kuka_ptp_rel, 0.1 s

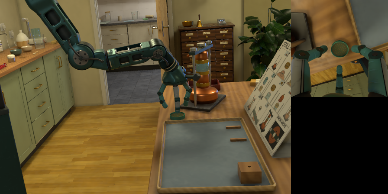R joints 24 19 77 18 -60 151, 524 -169 49, 0 0 -100, -100 0 0, 74, tips 0 -45 152, 39 22 152, -39 23 152. Torso joints 843. Base. Camera -168 -1184 484, 46 83 -30, 86 -51 -9

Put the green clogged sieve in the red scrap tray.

PTP_REL {A1 -0.01, A2 -0.01, A3 -0.32, A4 0.05, A5 0.31, A6 -0.11}
GRIP(68.5)
SET_thumb({thumb_x 0.0, thumb_y 1.6, thumb_z 0.0})
SET_index({index_x -2.2, index_y -0.9, index_z 0.0})
SET_middle({middle_x 2.2, middle_y -1.4, middle_z 0.0})
